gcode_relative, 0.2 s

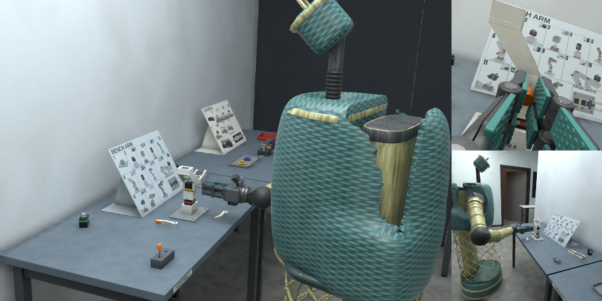R 635 -201 124, 97 25 1, 25 -97 0, 11. Base. Camera -512 1289 764, 56 -79 -25, -81 -59 3

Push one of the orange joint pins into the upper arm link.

G91 G1 X11.1 Y2.4 Z-0.4 A0.0 B0.0 C0.0 S0.1
